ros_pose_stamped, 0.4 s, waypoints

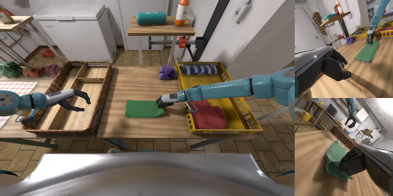R 418 -84 34, 4 35 -94, 10 93 35, 0, tips 14 42 123, 21 56 125, 4 55 124. L 353 304 162, -2 -40 -92, -84 50 -20, 26, tips 15 -27 125, 21 -67 126, 4 -67 126. Base. Head 0 57. Camera 127 0 581, 54 0 -84, 0 -100 0
right_pose: {position: {x: 0.4181, y: -0.0843, z: 0.0342}, orientation: {x: 0.053, y: 0.982, z: 0.180, w: 0.010}}
right_gripper: {position: 0.0000}
right_thumb: {thumb_x: 0.0141, thumb_y: 0.0417, thumb_z: 0.1227}
right_index: {index_x: 0.0211, index_y: 0.0557, index_z: 0.1250}
right_middle: {middle_x: 0.0040, middle_y: 0.0549, middle_z: 0.1241}
left_pose: {position: {x: 0.3527, y: 0.3036, z: 0.1619}, orientation: {x: 0.468, y: -0.860, z: 0.174, w: 0.105}}
left_gripper: {position: 0.0256}
left_thumb: {thumb_x: 0.0147, thumb_y: -0.0266, thumb_z: 0.1246}
left_index: {index_x: 0.0212, index_y: -0.0672, index_z: 0.1256}
left_middle: {middle_x: 0.0038, middle_y: -0.0672, middle_z: 0.1255}
base: {forward: 0.0000, left: 0.0000, turn_left: 0.000}
head: {pan: 0.001, tilt: 1.000}

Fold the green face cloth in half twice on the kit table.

right_pose: {position: {x: 0.4180, y: -0.0854, z: 0.0285}, orientation: {x: 0.053, y: 0.982, z: 0.183, w: 0.009}}
right_gripper: {position: 0.0028}
right_thumb: {thumb_x: 0.0151, thumb_y: 0.0361, thumb_z: 0.1237}
right_index: {index_x: 0.0211, index_y: 0.0578, index_z: 0.1246}
right_middle: {middle_x: 0.0040, middle_y: 0.0590, middle_z: 0.1247}
left_pose: {position: {x: 0.3527, y: 0.3037, z: 0.1618}, orientation: {x: 0.468, y: -0.860, z: 0.174, w: 0.105}}
left_gripper: {position: 0.0257}
left_thumb: {thumb_x: 0.0148, thumb_y: -0.0265, thumb_z: 0.1246}
left_index: {index_x: 0.0211, index_y: -0.0674, index_z: 0.1255}
left_middle: {middle_x: 0.0038, middle_y: -0.0673, middle_z: 0.1255}
base: {forward: 0.0000, left: -0.0001, turn_left: 0.000}
